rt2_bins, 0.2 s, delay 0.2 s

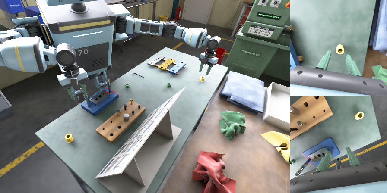R 394 -167 160, 0 0 -100, 8 -100 0, 46. L 506 660 78, 0 0 -100, 100 8 0, 46. Base. Camera 1017 -244 660, -59 45 -67, 57 82 4

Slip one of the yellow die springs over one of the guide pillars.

0 151 102 113 128 128 128 147 128 128 128 128 128 128 149 128 128 128
